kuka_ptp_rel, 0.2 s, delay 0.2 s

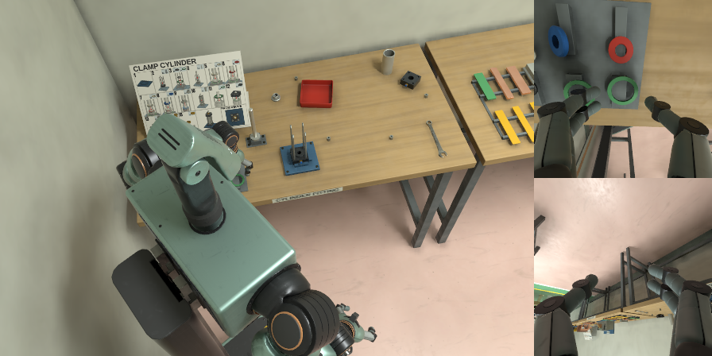R joints -46 -1 122 9 -46 -108, 283 -207 946, 52 12 -85, -23 97 0, 70, tips 0 -44 145, 12 43 147, -12 43 147. L joints -15 38 90 38 -75 149, 337 455 904, 1 0 -100, 86 -51 1, 61, tips 0 39 145, 12 -39 147, -12 -39 147. Torso joints 943. Base. Camera -69 -425 2317, 28 47 -84, 77 -63 -9

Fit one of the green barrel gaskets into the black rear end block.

R: GRIP(69.6)
L: PTP_REL {A1 1.09, A2 -1.53, A3 -2.05, A4 -1.58, A5 0.34, A6 -1.06}
L: GRIP(61.6)
